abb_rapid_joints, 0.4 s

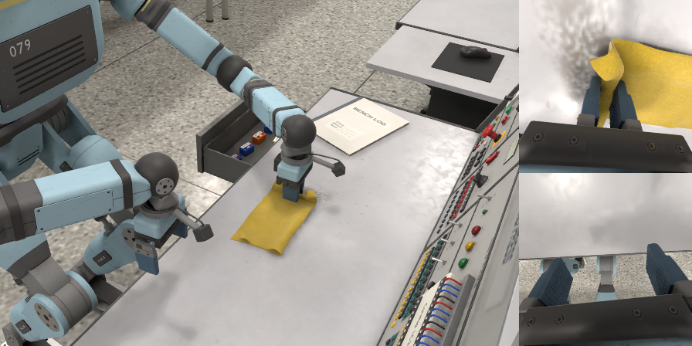R joints 76 39 -88 101 -102 86 -125, 582 -192 263, 0 0 -100, 12 -99 0, 94. L joints 48 21 -49 79 47 -100 43, 669 181 174, 0 -1 -100, 7 -100 1, 15. Torso joints 262. Camera 1088 -754 1021, -38 69 -61, 86 50 3
T_ROB_R: MoveAbsJ [76.3,39.2,-87.7,101.2,-101.8,85.6,-124.6], vmax, fine, tool0;
T_ROB_R: g_MoveTo 94.0;
T_ROB_L: MoveAbsJ [47.7,21.0,-49.1,78.7,46.9,-99.8,43.4], vmax, fine, tool0;
T_ROB_L: g_MoveTo 15.4;
Set_torso [262.4];

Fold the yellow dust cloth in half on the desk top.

T_ROB_R: MoveAbsJ [76.3,39.2,-87.7,101.0,-101.7,85.6,-124.7], vmax, fine, tool0;
T_ROB_L: MoveAbsJ [47.9,19.7,-49.7,77.7,46.3,-99.9,44.0], vmax, fine, tool0;
T_ROB_L: g_MoveTo 6.3;
